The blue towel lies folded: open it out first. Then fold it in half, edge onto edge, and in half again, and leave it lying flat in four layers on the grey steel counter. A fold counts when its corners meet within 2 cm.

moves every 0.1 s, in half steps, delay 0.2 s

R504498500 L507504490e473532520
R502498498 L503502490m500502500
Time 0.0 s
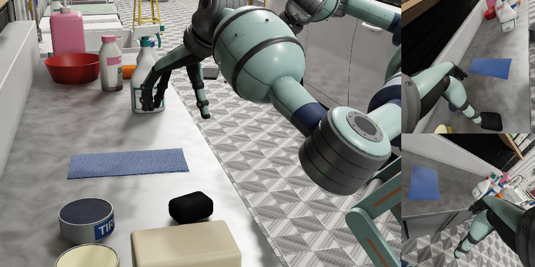C522 R540584551500600501416500555096t515488623i521606624m504606625r487607622e601542608 L492577471501600500584499445096t515512623i521394624m504394625r487393622e551566393

Li498500500m500519499r500511501
Li496500500m500544485r500542494
Li495500500m502556462r502564467
Lm502542456r503552448
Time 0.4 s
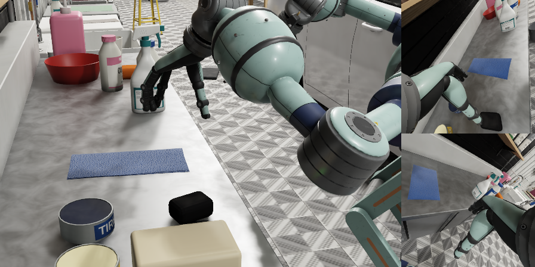C522 R540584551501600501416500555096t515488623i521606624m504606625r487607622e601542608 L491577471501600500584499445092t515512623i519394624m504415623r487408622e551567393

Li498500500m502519468r503525455
Lr501504475
Lm500501493
Lm500500495r500499496
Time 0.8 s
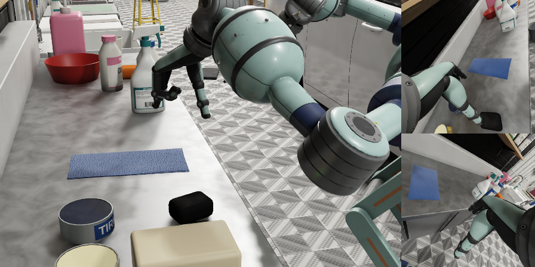C522 R540584551501600501416500555096t515488623i521606624m504606625r487607622e601542608 L491577471501600500584499445071t515512623i516395624m506456579r490460570e551567393

Rm500498500
Ri498500500m500481499r500489501
Ri496500500m500456485r500458494
Ri495500500m502444462r502436467
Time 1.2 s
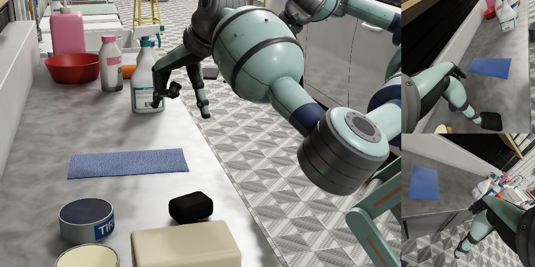C522 R540584551501600501416500555096t515488623i521606624m504601625r487605622e601542608 L491577471501600500584499445072t515512623i516395624m506456574r490459566e551567393

Rm502458456r503448447
Ri498500500m502481468r502476456
Rr501496478
Rm500498493r500499493
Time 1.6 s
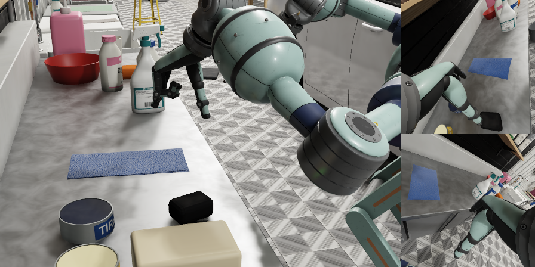C522 R540584551501600501416500555071t515488623i516604624m506544582r490540575e601542608 L491577471501600500584499445072t515512623i516395624m506456574r490459566e551567393

Rm500500495r500500495
R504494498 L505498488e477524518
R504480498e500492504 L507484488e477510518
R504462498e500476504 L507468490e475500520
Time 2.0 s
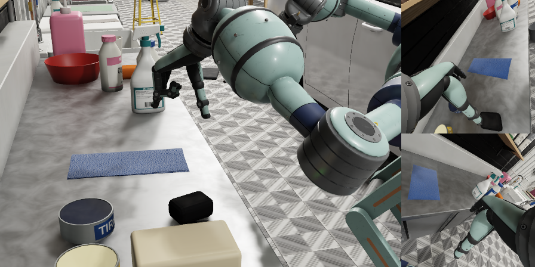C522 R540584551501600501416500555072t515488623i516605624m506543575r490540567e601542608 L491577471501600500584499445072t515512623i516395624m506456574r490459566e551567393

R502456498e498468504 L507462492e474492522
R502464498e498474504 L505468492e477492518
R502482498e498490504 L505484490e477508518
hold
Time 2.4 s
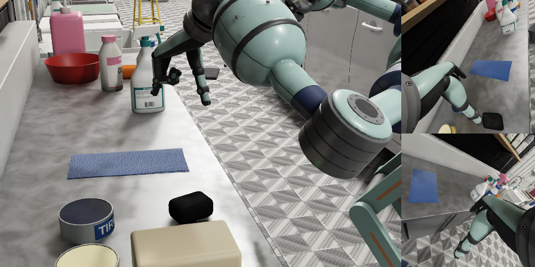C522 R540576551500600501416500555072t515488623i516605624m506544574r490540566e601534608 L491569471501600500584499445072t515512623i516395624m506456574r490459566e551558393

hold
hold
hold
R479516481491502507500t500501500e494502494 L477524513498506506500t500499500
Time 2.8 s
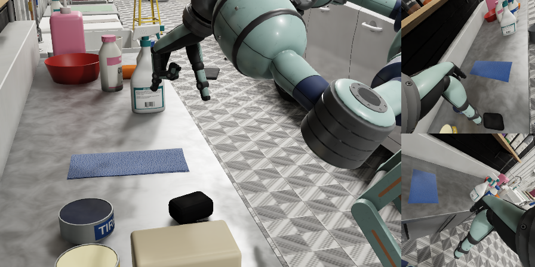C522 R540576551501600501416500555072t515488623i516605624m506544574r490540566e601533608 L491568471501600500584499445072t515512623i516395624m506456574r490459566e551557393

R454536467485504513500t500504501i500496501e485514487 L447546537495514510500t500496501i500504501
R440548462483506515500t500507501i500493501 L431560549493518510500t500493501i500507501
R438550462481506513500t500509501i500490501 L427560549491518511500t500491501i500510501
R442548462479506515500t500511501i500490501 L433556550491518511500t500489501i500510501
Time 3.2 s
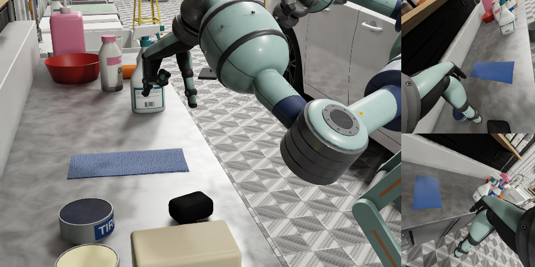C522 R531582545493599492418499557066t515491624i516601625m506544574r490540566e598535605 L482576478496600497579501439066t515509624i516399625m506456574r490459566e542570402

R447544460481506517500t500511500i500490500 L439552546491518511500t500489500i500510500
R449544460481506517500t499511500i499490500 L437552544491516511500t499489500i499510500
R445546460481506515500t499511500i499489500 L433554544491516513500t500489500i500511500
R442548462481506515500t500511500i500489500 L431556545491518511500t500498500i500502500
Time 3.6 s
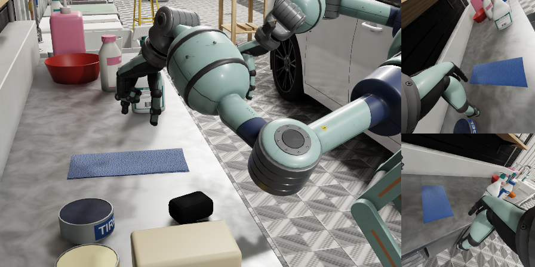C522 R518592537482596479421499561046t515505624i515588625m506544574r490540566e592545601 L466588488488599491570502429046t515495624i515412625m506456574r490459566e533579416

R442548462481506517500t500511500i500489500 L433556546491518511500t501488499i501512499m500500499r500500498
R444546462481506517500i500495500e482578471 L435554546493516512500t500501500i500501500m501500500r500501500e482518555
R447544460481506517500t500502500i500496500e484580465 L435552544493516514500t500498500i500503500m500500501e472522586
R447546460481506515500t500502500 L433552542491516511500t500494500i500507500m500501500
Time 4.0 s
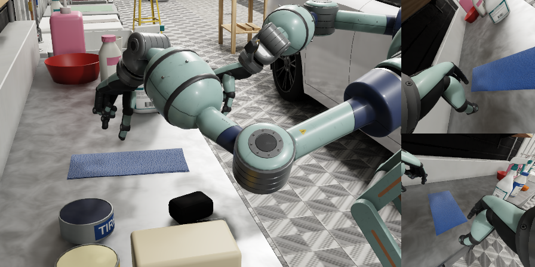C522 R506602530472591468423499564029t515516625i515577625m506544574r490540566e589554596 L453599498480597487561502421033t515487624i516421625m506456574r490459565e529583426

R442544462481506515500t501506499i501491499m500500499r500500499 L435556546491518509500t501478496i501522496m500500497r500500498
R442550464481506515500t501500500i500499500m501500500 L435558544491518511500t500499500i500499500m500500499r500499500
R448546464483506515500t501500500m500500501 L439552540493516512500t499504501i499493501m500500501
R470528476489504511500t500498500m500500501 L464530524495510508500t499511502i499487502m500500502r500500501
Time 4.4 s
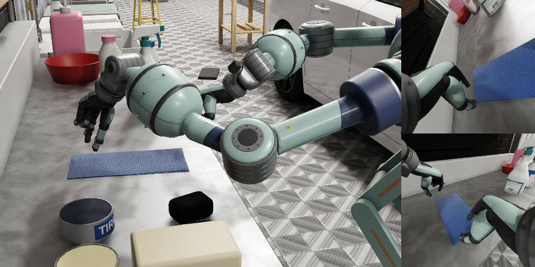C522 R491613520460581457426500568021t515521624i516571625m506544574r490540566e585570585 L436612509470594484549501413014t516474623i516434624m506457572r490460565e524587444

Rr500500501 Lt500505500
Li500498500
hold
hold
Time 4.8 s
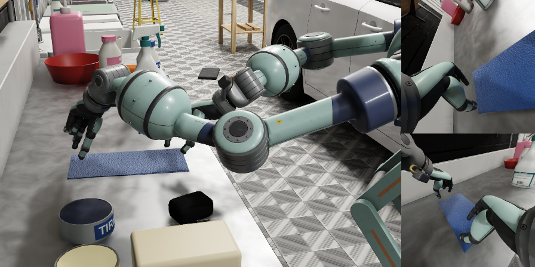C522 R487617517456577454427500569024t515519624i515574625m506543575r490540566e584574582 L431616513466593484545500411031t515485625i515421626m506457574r490460566e523586451

hold
L502500496
R504498498
hold
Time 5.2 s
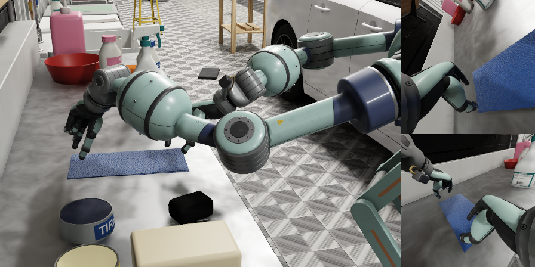C522 R487617518456577454427500569024t515519624i515574625m506543575r490540566e584574582 L431616513466593484545501411031t515485624i515421626m506457574r490460566e523587450

hold
hold
hold
R502526496500498500500 L505520492
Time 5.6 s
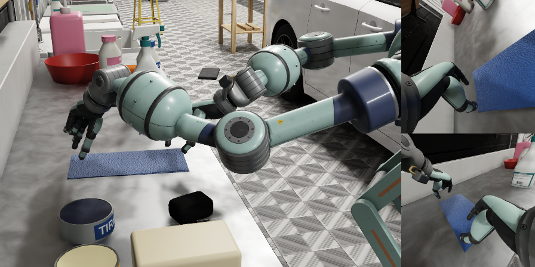C522 R487616517456577454427499569024t515519624i515574625m506543575r490540566e584574582 L431616512466593484545501411031t515485624i515421626m506457574r490460566e523587450

R500552494 L507542490502498502500
R502554496500498500500 L505546490
R502538498 L504534494500498500500
R504524500 L504522498
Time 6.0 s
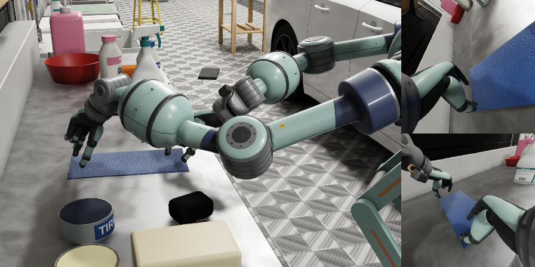C522 R487625517456577453427500568024t515519624i515574625m506543575r490540566e585578580 L431623511466593484546502411031t515485624i515421626m506457574r490460566e524590449

R504516500 L506516500
R504512500 L504508498
Rt497500500
hold
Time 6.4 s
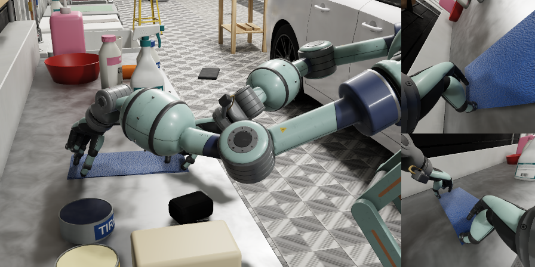C522 R487627517456576453426499568024t517520624i516574625m506543575r490540566e585580580 L431626511466593484546502411032t514485624i515421625m506457574r490460566e525591449

Ri498500500
Rt497501501i499499500 Lt501498501i501502500
R500504500t497504500i499495500 L502502500t501495500i501505500
R498500504 L500498502
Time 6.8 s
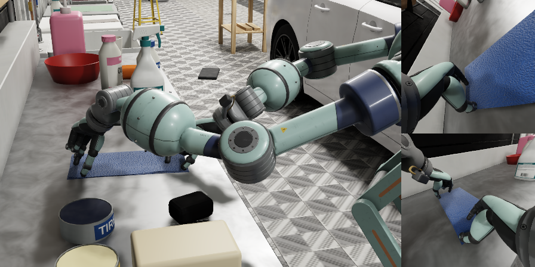C522 R487627517456576453426499568024t517520624i516574625m506543575r490540566e585580580 L431626511466593484546502411031t514485624i515421625m506457574r490460566e525591449

R496500506t498505500i500495500 L500498504t500495500i500505500
R498500504i500494500 L500500504t500496500i500505500
R500500504t499504500i500495500 L502500504t500496500i500505500
R498500504t499505500i500494500 L502500504t500496500i500505500
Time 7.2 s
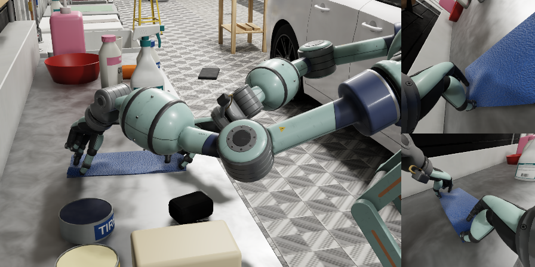C522 R486627518456576453426500568017t517524625i515569626m506543574r490540566e585580580 L430626512466593484546501411024t515481624i515427625m506457574r490460566e524591451

R498500504t498505500i500494500 L500500504t500496500i500505500
R498500504t498505500i500494500 L500500504t500496500i500505500
R498500504t498505500i500493500 L502500504t500495500i500505500
R498500504t499506500i501493500 L502500502t500495500i500505500
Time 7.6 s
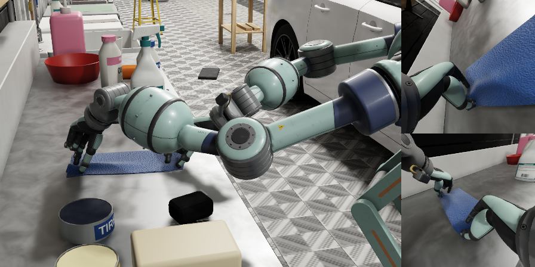C522 R485627518456576453426500568010t516528625i516563626m506543574r490540566e585579580 L430626514466593484546501411018t515477625i515432625m506457574r490460566e524590452

R498500504t499506499i501492499 L500500502t500495500i500506500
R498500504t499506499i501492499 L500500504t501494500i501506500
R498500504t499506500i501493499 L502500504t501494500i501506500
R498500504i501494499 L502500502t501494500i501506500
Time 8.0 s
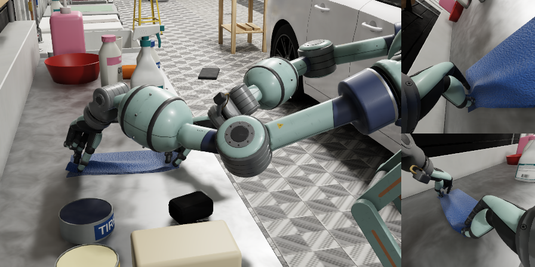C522 R484627520456577453426500568000t516534624i516555626m506543574r490540566e585579580 L429626515466593484546501411010t515473625i515438626m506457574r490460566e524590454

Rt499505500i501494499 L502500502t500494500i500506500
Rt498507499 L502500504t500494500i501506500
Rt498508499 L502500504t500494499i501507499
Rt500518494i502486494m500500498r500500498 L502500502t500493499i501507498
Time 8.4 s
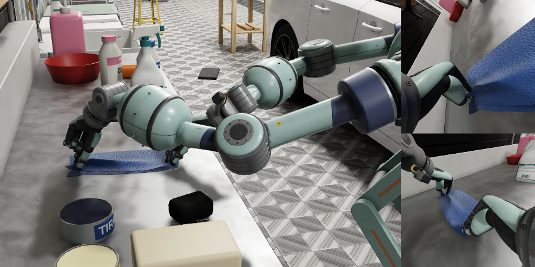C522 R483627520456577453426500568000t517536626i517551626m506543574r490540566e585579580 L428626516466593484546501411001t515467625i516444626m506457574r490460566e523589456

Rt502531486i505473486m500500497r500500497 Lt500492499i501507498
Rt504542478i508463477m500500497 Lt500497499
Ri508463477m500500497r500500497 Lt501491497i501506498
Rm500500497r500500497 Lt503477491i504520491m500500498r500500498
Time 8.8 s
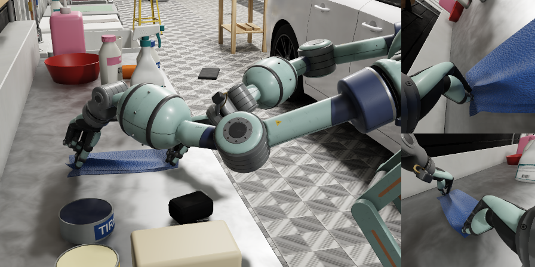C522 R483627520456576453426500568000t516537626i517551626m506544572r490540564e585579580 L428626517466593484546501411000t515465625i516447626m506457574r490460566e523589456

Rm500500497 Lt504465484i506532483m500500497r500500497
Rm500500497r500500497 Lt505462481i508535479m500500497
Rm500500497 Lm500500497r500500497
Rm500500497r500501497 Lm500500497r500500497
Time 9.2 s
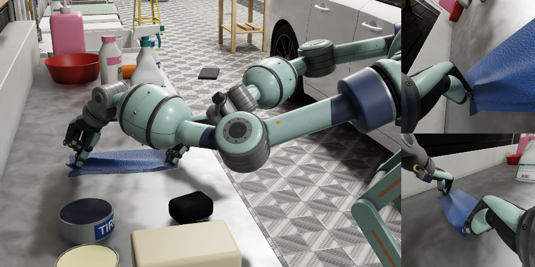C522 R483627520456576453426500568000t516537626i517551626m506544569r490540561e585579580 L428626517466593484546501411000t515464625i517449625m506457572r490460564e523589456

R502500500t503540480i507464478m500500497r500501497 L504498498t504464482i507532481m500500497
R502490502t503536483i507468482m500500497 L504488500t503467485i506529484m500500497r500500497
R502478504t502534485i506470484m500501498r500501498 L504476502t503470487i505526486m500500497
R502468504t502532486i505472485m500501498 L504466504t503472488i505525487m500500497r500499497
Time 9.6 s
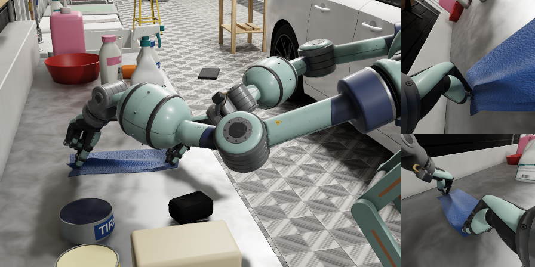C522 R483626521456577453427500568000t516537626i517551626m506544565r490541557e585579580 L428625517466593483546501411000t515464625i517450625m506457568r490460560e523589456

R504462504t502530487i505473486m500501499r500502499 L504460506t502473489i504523488m500500497
R504458506t503526489i505477488 L504456506t502474490i504523489r500499498
R502458506t503525490i504478489 L504454506t502475490i504522490m500499498r500499499
R502472504 L506470502
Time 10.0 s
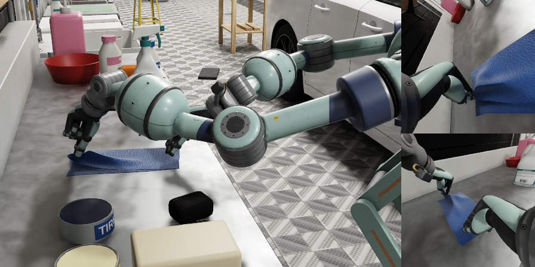C522 R483619522456577453427499568000t514540625i517549625m506545563r490543556e584574582 L428617518466593484546501411000t516464625i517449625m506457564r490459557e522585458

Rt502509497i501495498m500500502r500499502 Li504522490m500499499r499499499
Rt501507498i500497499m500499504r500498504 Lt502475490i504521490m500499499r499499499
Rt501511496i501493497m500499506r500498505
Rt501514495i502488496m500500499r500501499 Lt502475491
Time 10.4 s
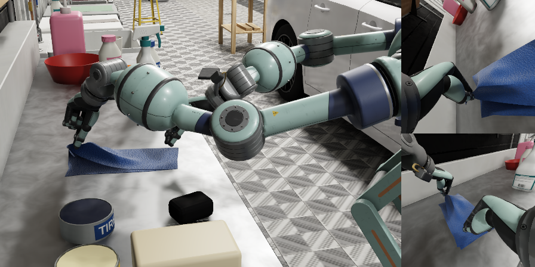C522 R483616523456577453427500568000t515540625i517551625m506545565r490542557e584572583 L428614519466593484546501411000t515464625i517449625m506455563r490458556e521584458

Rt501506498i501496499r500501498 Lt502476491
R506498498m500500498r500501499 L506496498
Rt501504498i501497499m500500502r500499502 L506496500
Rm500499504r500499503
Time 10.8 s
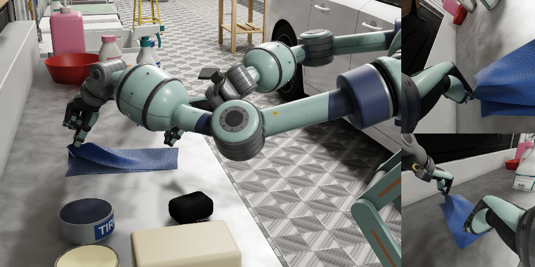C522 R483616523456577453427500568000t514541625i517552626m506544564r490542557e584572583 L428614519466593484546501411000t515464625i517449626m506455563r489457556e521584458

hold
R504500498t500504499i500500499m500500503r500499503 Li504521491
Ri500501500m500500503r500499503
Rt501503499m500500504r500499503
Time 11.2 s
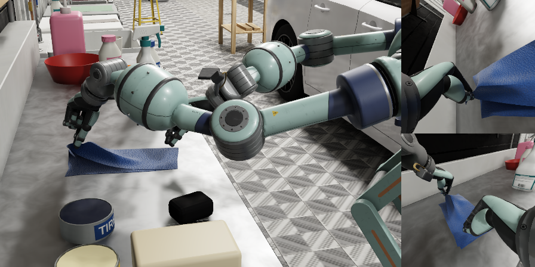C522 R483616523456577453427500568000t514539625i517550625m506544568r490541561e584572583 L428614519466593483546501411000t515464625i517449626m506455563r489457556e521584459

Ri500502501r500500503 Lt502475490i504521490
Rt501503499m500500503 Lt502474490
Rt500504499
Rt500507498i500497499m500500499r500500499
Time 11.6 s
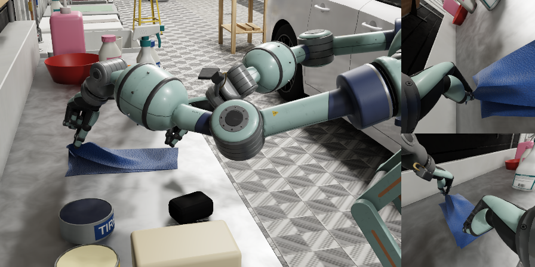C522 R483616523456577453427500568000t515539625i517551626m506543572r490541564e584573583 L428614519466593484546501411000t515464625i517449625m506455563r489457556e521584459

R502502496t500505498i500498499r500500499
R497508492498502498500t500494500i499508501m500500499r500499500
R491516487498504498500t500482500i498521501m500500502r500500502
R491518485498504498500t500479500i498526501
R491518485498504498500m500500502
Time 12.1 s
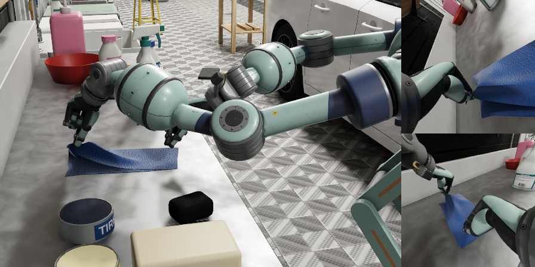C522 R482617522456577453427501569000t514537624i517552626m506543572r490540564e584574580 L428614520466593484546501411000t515464625i517449626m506455563r489457556e521584459

R491516485498504498500t500492500i499510499
R493514487498504498500t501498500
Ri500500499
hold
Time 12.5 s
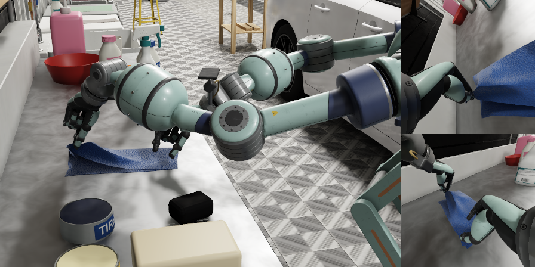C522 R479621519456577453429503571027t514518625i515576626m506543574r490541566e583575575 L428614519466593484546501411000t515464625i517449626m506455563r489457556e521584459

Rt500501500
hold
Ri500499500
R504500498
R504512498502500502500
R504526498
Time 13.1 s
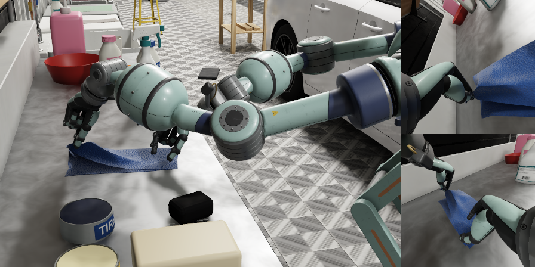C522 R478622518456577453430503571025t515519625i515575625m506543574r490541566e583575574 L428614519466593484546501411000t515464625i517449626m506455563r489457556e521584459

R504528498502500502500
R504520498
R506510498
hold
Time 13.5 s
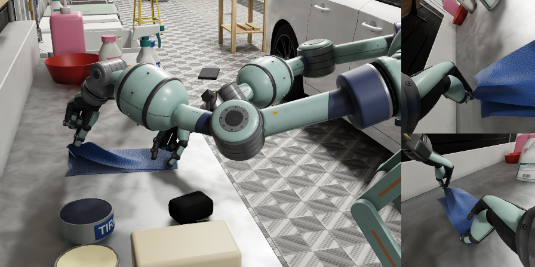C522 R478626518455576454430502571025t515519625i515575625m506543574r490541566e583578573 L428614519466593484546501411000t515464625i517449626m506455563r489457556e521584459

Ri499500500
hold
Rt499501500i499499500
R502502500t499505500i499496500
R500500502
R500500502t499505500i499495500
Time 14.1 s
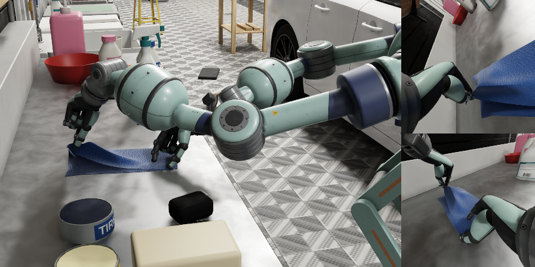C522 R478627519455576454430501571023t516520625i515574625m506543574r490541566e583578573 L428614519466593484546501411000t515464625i517449626m506455563r489457556e521584459

R500502504t500505500i500495500
R500502504t500505500i500495500
R500502504t499505500i500495500
R500500504t499505500i500495500
